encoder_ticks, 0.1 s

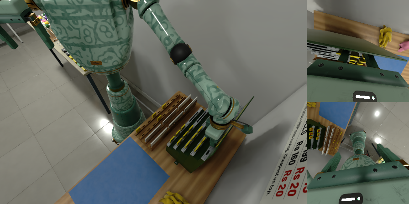R joints 122 25 -93 106 -96 112 -136, 342 -65 714, 0 0 -100, 0 -100 0, 110. L joints 42 37 -5 50 54 -100 59, 511 575 375, 16 18 -97, 74 -67 0, 43. Torso joints 711. Base. Camera 728 337 959, -57 -4 -82, -3 100 -3
3436,2327,988,3253,957,3325,505,110,2523,2465,1996,2617,2663,910,2720,43,711,0,0,2048

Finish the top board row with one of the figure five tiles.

3436,2328,988,3254,957,3325,506,110,2497,2469,2016,2683,2688,851,2760,43,711,0,0,2048
